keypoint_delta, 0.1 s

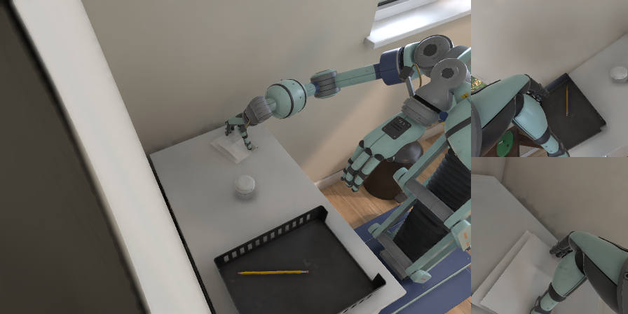R -48 830 839, -1 100 -1, -68 0 73, 96, tips 15 -12 123, 21 104 125, 4 107 125, -12 107 122. L 248 530 432, 0 100 0, 90 0 44, 96, tips 15 12 123, 21 -106 124, 4 -106 125, -13 -107 122. Camera 844, -5 74 67, 100 7 0

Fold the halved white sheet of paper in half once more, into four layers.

R499504500499499500499500500t500501500i500499500m500499500r500499500 L500500500
